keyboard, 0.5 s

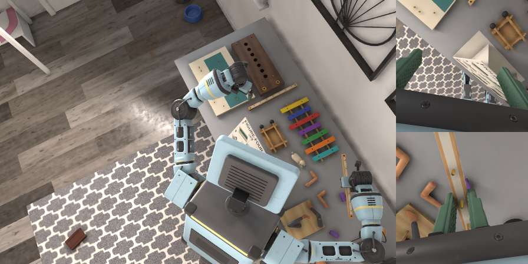R 535 1784 252, 0 100 0, 100 0 0, 17. L 11 1518 672, 0 100 0, 83 0 -56, 110. Base. Camera 1926, -12 95 30, 99 12 0

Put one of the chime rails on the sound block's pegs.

R> x8 B 26 60 3.2
